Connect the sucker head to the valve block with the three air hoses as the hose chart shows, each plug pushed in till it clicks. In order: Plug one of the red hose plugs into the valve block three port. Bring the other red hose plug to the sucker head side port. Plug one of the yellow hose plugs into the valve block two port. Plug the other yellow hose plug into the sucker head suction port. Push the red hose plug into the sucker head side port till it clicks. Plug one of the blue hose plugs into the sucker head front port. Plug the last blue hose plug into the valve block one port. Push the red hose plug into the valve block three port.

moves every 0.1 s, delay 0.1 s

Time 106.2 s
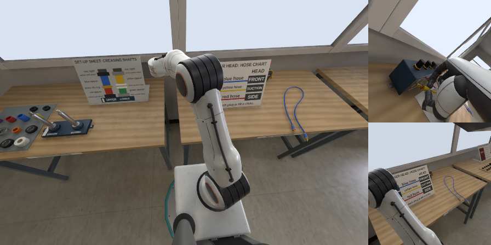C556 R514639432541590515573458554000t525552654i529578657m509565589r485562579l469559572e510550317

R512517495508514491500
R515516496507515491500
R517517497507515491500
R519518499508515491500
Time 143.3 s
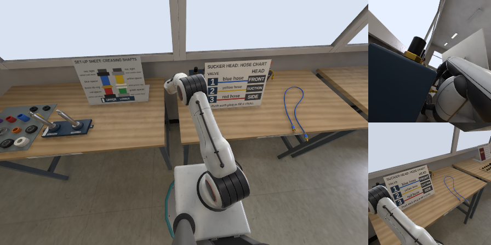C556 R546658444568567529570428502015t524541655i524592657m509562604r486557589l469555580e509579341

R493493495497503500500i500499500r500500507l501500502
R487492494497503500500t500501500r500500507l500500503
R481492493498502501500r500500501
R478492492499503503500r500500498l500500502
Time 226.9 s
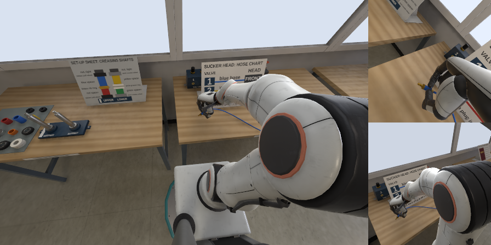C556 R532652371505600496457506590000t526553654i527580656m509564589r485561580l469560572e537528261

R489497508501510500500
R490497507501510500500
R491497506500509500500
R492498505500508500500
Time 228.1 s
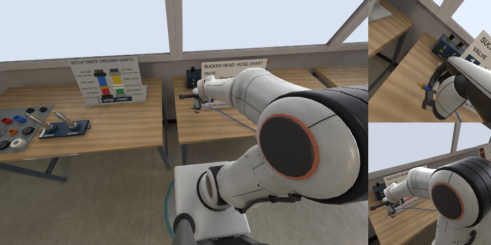C556 R521650380502600494499506600000t526553654i527580656m509564589r485561580l469560572e538528264

R492499506501512501500
R492499507501513501500
R492499508501514501500
R492499510502515501500
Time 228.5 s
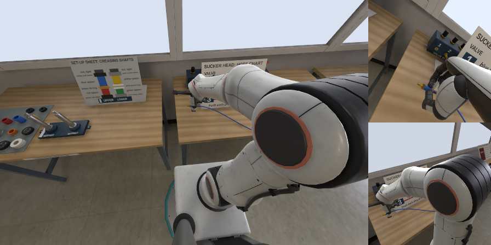C556 R517650383499600495517505598000t526553654i527580656m509564589r485561580l469560572e537528267

R491499510503517501500
R491499511504518501500
R491500512504519500500
R492500513504519500500
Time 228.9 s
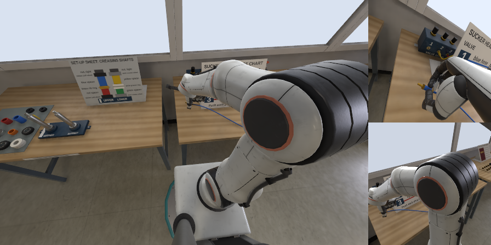C556 R513650388496600500542502591000t526553654i527580656m509564589r485561580l469560572e535528273

R493501512505518499500
R494501512505517498500
R494501513505517497500
R495502514506518495500
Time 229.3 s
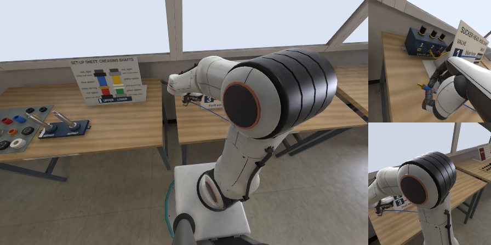C556 R510650394499600508565495576000t526553654i527580656m509564589r485561580l469560572e530529282

R496503515506518494500
R496503516506516494500
R498503516505516493500
R499504516505516492500
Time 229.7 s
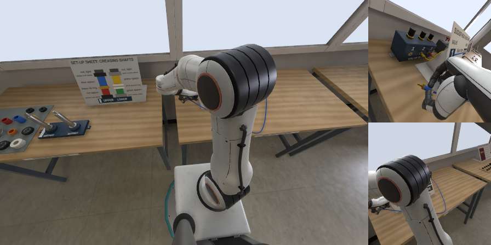C556 R509651401510598515581483556000t526553654i527580656m509564589r485561580l469560572e522534293

R500505517505516492500
R501505517505515492500
R503505519504515491500
R504505520503515491500
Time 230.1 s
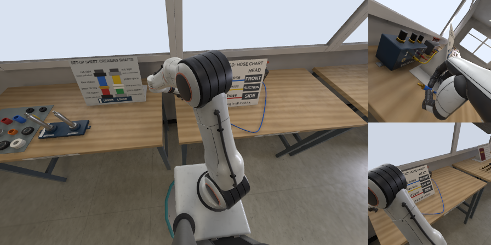C556 R510653409526595518589469534000t526553654i527580656m509564589r485561580l469560572e512542307

R506506523503515490500
R509507526503513490500
R513508530501509490500
R517508531500504491500
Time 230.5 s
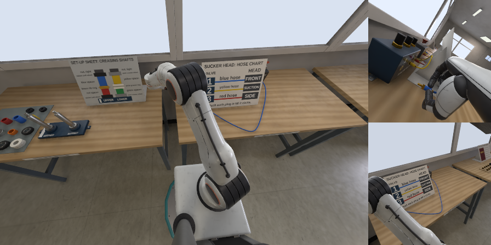C556 R513655420543589515589456513000t526553654i527580656m509564589r485561580l469560572e503558322

R518506528499500493500
R516504522499497495500
R512502517499496496500
R508501511499496498500i502485491
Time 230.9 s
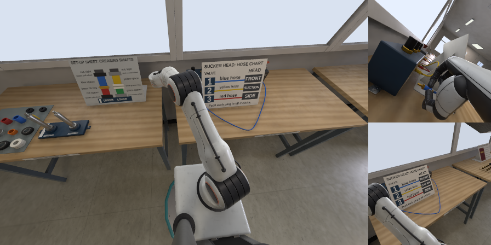C556 R520658431551585513584447514000t526553654i527580656m509564589r485561580l469560572e502570332

R505500506500497499500
hold
hold
hold
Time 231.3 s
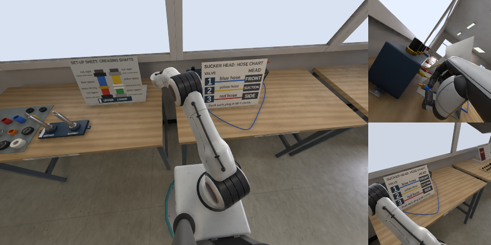C556 R521658433552584514583446517000t526553654i528580656m509564589r485561580l469560572e503571333

hold
hold
R502498499
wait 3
R503500501502504501500
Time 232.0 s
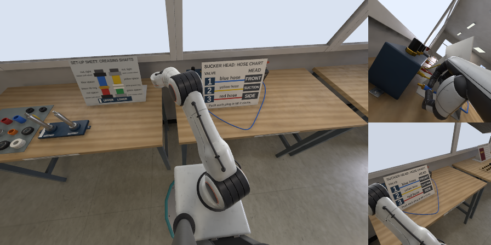C556 R522658433552584514582446517000t526553654i528580656m509564589r485561580l469560572e503571333

R505501503505508502500
R504502505504507501500
R501500506502504500500
R499499505
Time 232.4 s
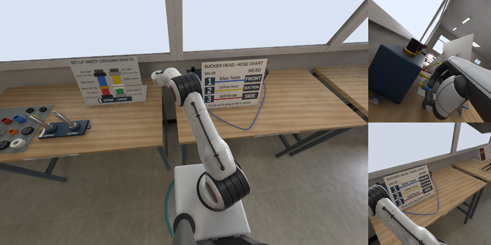C556 R523659435552584514584447507000t526553654i528580656m509564589r485561580l469560572e503575336

R500499504
R501500504
R501499504
R500498503
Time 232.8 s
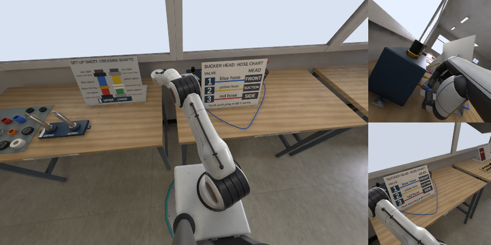C556 R522659437552584513584446506000t526553654i528580656m509564589r485561580l469560572e502578337

R500499503
R501499503501499501500
R501499503
R501499502
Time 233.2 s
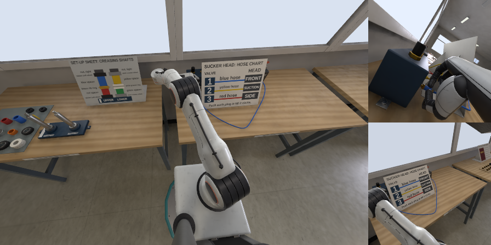C556 R522659439552584514584447506000t526553654i528580656m509564589r485561580l469560572e502579338

R501500501501500500500
hold
R501499500500500500500
hold
